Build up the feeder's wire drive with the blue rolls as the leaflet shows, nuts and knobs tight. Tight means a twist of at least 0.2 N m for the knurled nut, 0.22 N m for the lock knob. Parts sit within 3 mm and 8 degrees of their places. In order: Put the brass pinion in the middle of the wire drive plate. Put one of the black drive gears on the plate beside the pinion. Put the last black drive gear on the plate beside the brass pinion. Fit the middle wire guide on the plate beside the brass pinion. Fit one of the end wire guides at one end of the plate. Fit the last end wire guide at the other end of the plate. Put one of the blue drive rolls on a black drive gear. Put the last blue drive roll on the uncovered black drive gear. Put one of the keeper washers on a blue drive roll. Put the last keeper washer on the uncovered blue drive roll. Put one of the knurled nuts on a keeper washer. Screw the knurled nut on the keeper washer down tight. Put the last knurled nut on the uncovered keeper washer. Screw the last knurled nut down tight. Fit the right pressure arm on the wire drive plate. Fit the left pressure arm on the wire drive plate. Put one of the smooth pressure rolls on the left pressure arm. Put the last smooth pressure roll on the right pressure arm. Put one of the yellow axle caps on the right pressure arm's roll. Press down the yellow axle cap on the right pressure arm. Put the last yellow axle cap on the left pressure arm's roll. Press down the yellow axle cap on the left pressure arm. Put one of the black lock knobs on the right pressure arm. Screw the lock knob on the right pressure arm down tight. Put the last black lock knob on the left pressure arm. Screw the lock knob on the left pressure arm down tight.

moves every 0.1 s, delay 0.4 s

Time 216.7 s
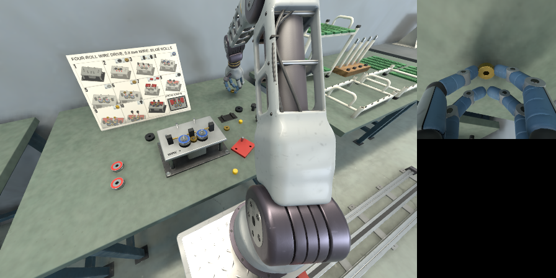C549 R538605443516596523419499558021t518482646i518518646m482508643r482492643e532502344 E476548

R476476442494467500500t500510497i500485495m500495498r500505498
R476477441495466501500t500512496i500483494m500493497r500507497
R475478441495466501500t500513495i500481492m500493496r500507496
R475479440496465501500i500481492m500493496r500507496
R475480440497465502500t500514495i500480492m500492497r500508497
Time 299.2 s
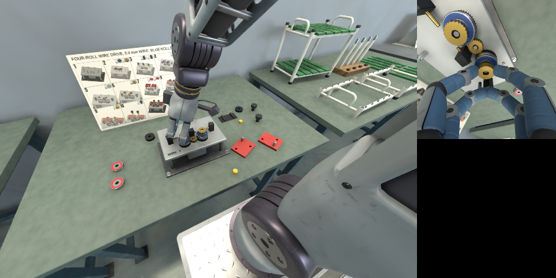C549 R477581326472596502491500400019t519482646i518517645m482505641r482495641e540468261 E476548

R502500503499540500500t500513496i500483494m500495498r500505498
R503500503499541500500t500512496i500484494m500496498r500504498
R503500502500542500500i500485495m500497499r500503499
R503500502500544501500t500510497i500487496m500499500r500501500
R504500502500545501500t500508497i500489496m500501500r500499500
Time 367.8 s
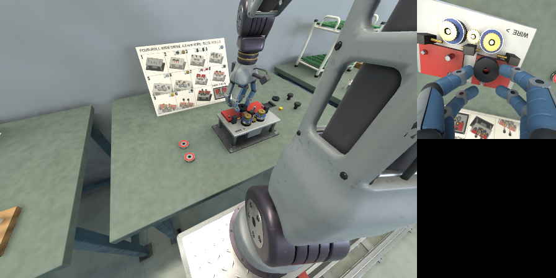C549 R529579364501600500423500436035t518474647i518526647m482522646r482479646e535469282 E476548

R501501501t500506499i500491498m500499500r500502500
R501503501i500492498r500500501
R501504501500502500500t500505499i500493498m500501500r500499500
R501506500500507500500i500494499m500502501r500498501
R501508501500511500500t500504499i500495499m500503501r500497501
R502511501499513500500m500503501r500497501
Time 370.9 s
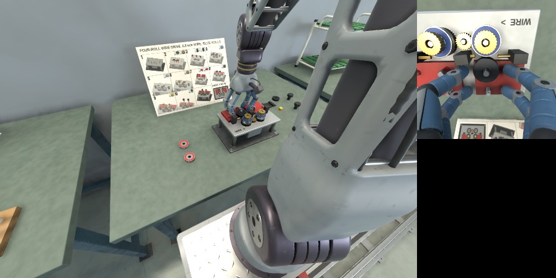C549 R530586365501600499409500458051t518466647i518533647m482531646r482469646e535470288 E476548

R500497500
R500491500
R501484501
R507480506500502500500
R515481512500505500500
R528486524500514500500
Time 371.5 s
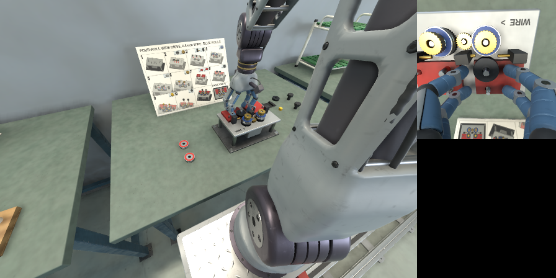C549 R530586365501600499409500458051t518466647i518533646m482533646r482467646e535470287 E476548

R539493535500524500500
R547499543500534500500
R551503545500539500500
R552507546500541500500
R552509546501542500500
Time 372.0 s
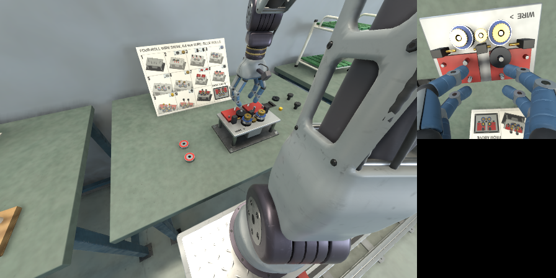C549 R538577372500600499405500470051t518466647i518533646m482533646r482467646e536470287 E476548

R551511546501542500500
R552513545501542499500
R552516545500542499500
R551516545501541500500
R549519545501540500500
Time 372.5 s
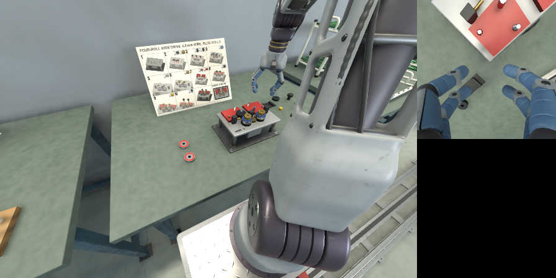C549 R563580395499600499407500537051t518466647i518533646m482533646r482467646e544477309 E476548

R547521542501537500500
R541524536500528499500
R532523528501517499500
R519521518501508499500
R509517509
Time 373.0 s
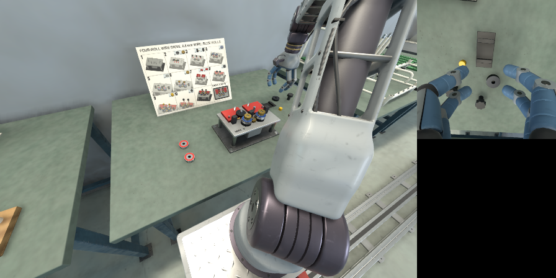C549 R589588417499600499454500589051t518466647i518533646m482533646r482467646e558493331 E476548

R503510503
R501504500
hold
hold
hold
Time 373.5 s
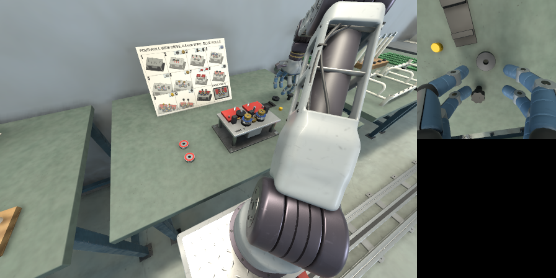C549 R600598428499600499475500597051t518466647i518533646m482533646r482467646e567509344 E476548

R499502500
R499505500
R500510500
R500513500
R500516500
R500516500
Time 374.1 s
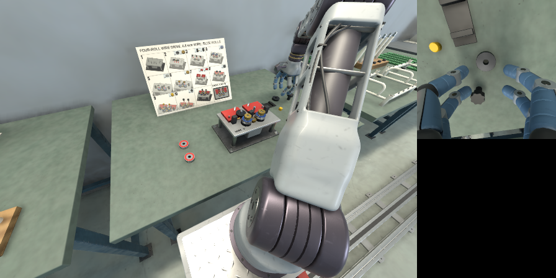C549 R600599428500600500475500597051t518466647i518533646m482533646r482467646e567509344 E476548

R500515500
R500512500
R500509500
R500506500
R500503500
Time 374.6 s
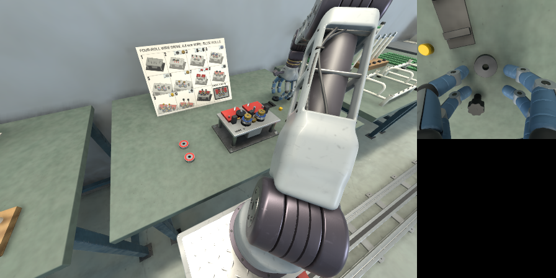C549 R600605428500600500475500597051t518466647i518533646m482533646r482467646e567511345 E476548

R500502500
hold
hold
hold
Rt500504499i500497500m500497500r500503500
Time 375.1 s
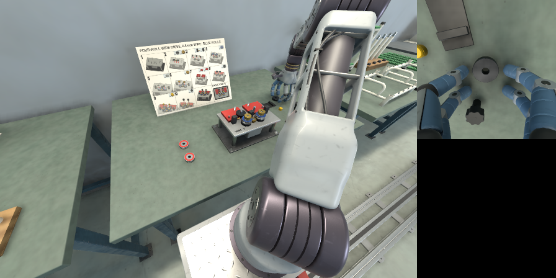C549 R600609428500600500475500597051t518466647i518533646m482533646r482467646e568512346 E476548

Rt500506499i500495500m500494500r500504500
Rm500496500r500505500
Rt500504500i500495500m500496500r500504500
Rt500504500i500495500m500496500r500504500
Rt500504500i500495500r500504500
Rt500501500i500499500m500499500r500501500
Rt500511497i500483495m500485496r500516496
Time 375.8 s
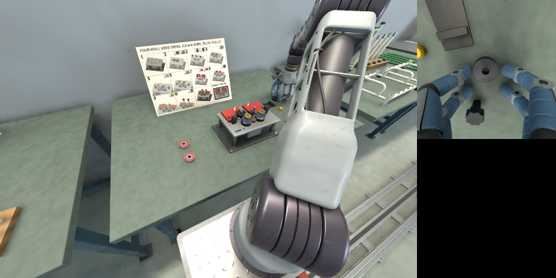C549 R600610428500600500475500597042t518471646i518529646m482529646r482471646e568512346 E476548

Rt500521492i500469487m500471488r500530488
Rt500525489i500464483m500467485r500533484
Rt500520492i500471488m500485493r500515493
Rt500518495i500475492m500496500r500503500
Rt500513497i500481495m500502503r500498503
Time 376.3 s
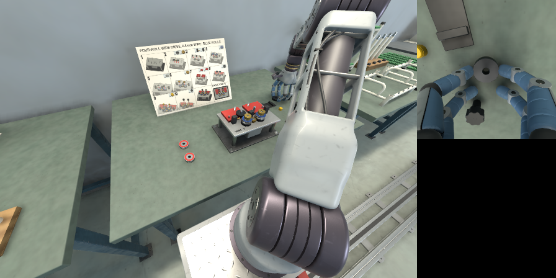C549 R600610428500600500475500597034t518475646i518525646m482518644r482482644e568512346 E476548

Rt500510498i500485496m500506503r500494503
Rt500508498i500488497m500508503r500492503
Rt500506499i500491498m500509503r500491503
R500499500t500505499i500493499m500508503r500492503
R500498500t500505499i500494499m500506502r500494502
R499494500t500504499i500495499m500505501r500495501
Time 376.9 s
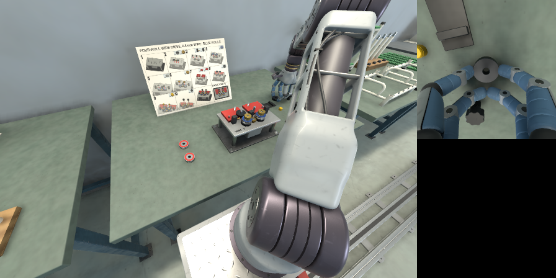C549 R600610428500600500475500597033t518475646i518525647m482508642r482493642e568512346 E476548

R499488499
R494481494500497500500t500503499m500503500r500497500
R487475486500493500500i500496499
R476470476500484500500
R467466467500473500500t500506499i500492498m500497500r500503500
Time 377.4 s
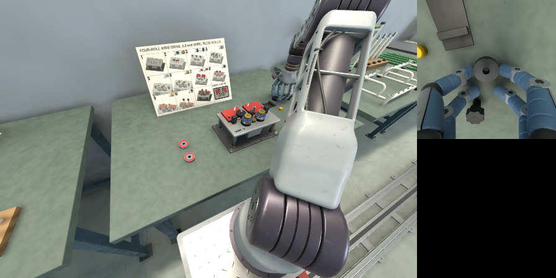C549 R600609428500600500475500597035t518475647i518526647m482519645r482482646e568512346 E476548

R460466461499465500500t500508498i500488497m500493499r500507499
R458468457499462500500t500509498i500487496m500493498r500507498
R456471456499461500500t500507498i500489497m500497499r500503499
R456472455499460500500t500505498i500492497m500502500r500498500
R455475455499460500500t500504499i500493498m500504501r500496501
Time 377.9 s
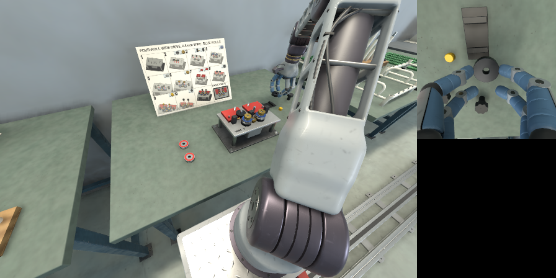C549 R594598421500600500460500592036t518474647i518526647m482522646r482479646e562499336 E476548

R455477455499461500500i500494498m500505501r500495501
R454479454499462500500t500504499i500495499m500504501
R454483454499463500500m500502501
R458489458499469500500t500506499i500493499m500499500r500501500
R465498465499480501500t500507498i500490497m500496499r500504499
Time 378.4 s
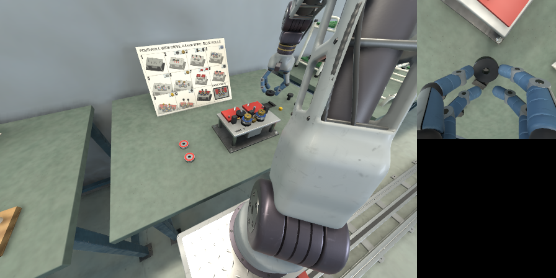C549 R570582397500600500409500541035t518474647i518525647m482518645r482483645e548480313 E476548

R476506476499490501500t500507498
R487512487499496501500t500506499i500491498m500498500r500501500
R495511496t500505499i500493499m500501501r500498501
R499506500t500504499i500494499m500503501r500497501
R500501500i500495499m500503501r500497501
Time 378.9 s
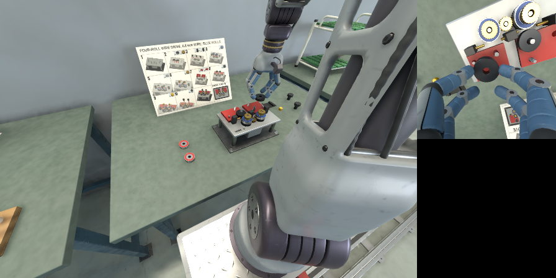C549 R549575376501600500401501487035t518475647i518526647m482520645r482481645e539471291 E476548

Rt500503499m500503501r500497501
Ri500495499
Rt500503499i500496499m500502500r500498500
hold
R501500500
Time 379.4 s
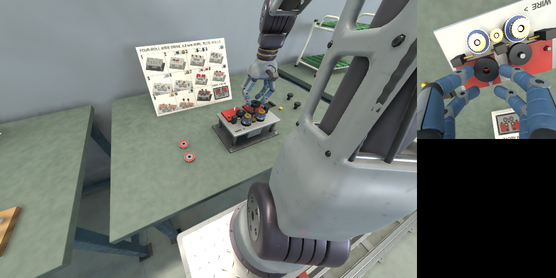C549 R546579372500600499401500484035t518475647i518526647m482520646r482480646e538471290 E476548

R501502500i500495499
R501503500500499500500t500505499i500492498m500497499r500503499
R499505500500495500500t500506499i500491498m500496499r500505499
R499507500500491499500t500506498m500496499
R498510500500488499500m500498500r500502500
R498510500500487500500t500505498i500493498m500501500r500499500
R498510499500487500500t500504499i500494498r500497500
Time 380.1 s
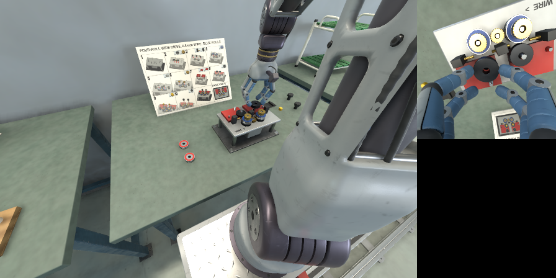C549 R546580372500600499401500483035t518475647i518526647m482521646r482479646e538471290 E476548

R498509499500488500500t500503500i500495499m500503501r500497501
R499507500
R500504500500497500500t500506499i500492498m500499500r500501500
R500502500t500505498i500493498m500499499
Rt500504499i500494499r500501500
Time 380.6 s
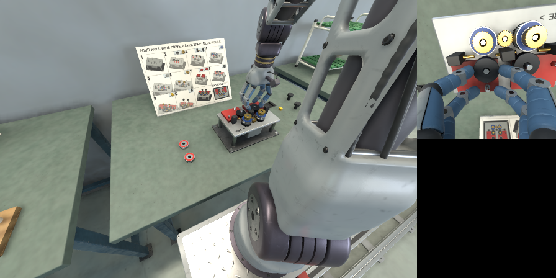C549 R545585372501600500407500463035t518475647i518526647m482520645r482480645e538472292 E476548

R500500500i500495499m500501500r500499500
Rm500502501
Rr500498500
Rt500502499i500498499r500499500
Rt500499500i500499500m500499499r500501500
Ri500501500m500499499r500501500
Rt500499500m500500499r500499500
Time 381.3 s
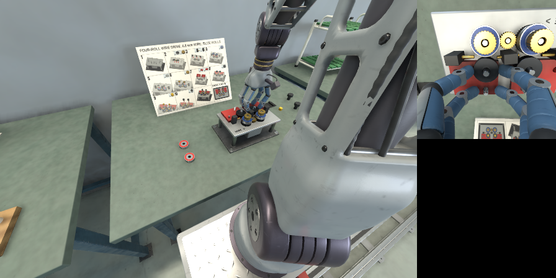C549 R545586372500600500409500459035t518474647i518526647m482522646r482479646e538472293 E476548

Rt500499500i500501500m500502500
Rt500499500i500501500r500498500
Rt500495500i500505500m500506500r500495500
Rt500497500i500504500m500507501r500492501
Ri500502500m500507501
hold
Rr500498500
hold
R500499500r500499500
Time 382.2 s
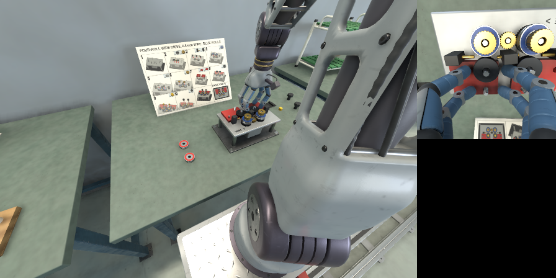C549 R545586372501600500409500459045t518469647i518531647m482527646r482473646e538472293 E476548

R500498500
R500493500
R500487500
R504480496
R510474490
R522474479
R535480466
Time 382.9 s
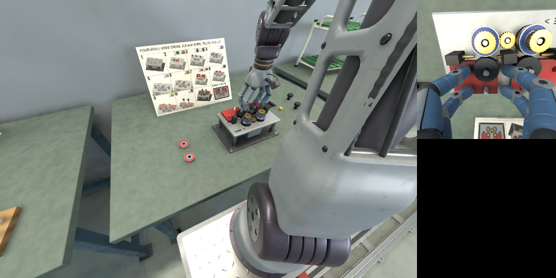C549 R545586372501600500409500459045t518469647i518531647m482530646r482470647e538472293 E476548

R545492456
R548503452
R547518454
R543532458
R534543466
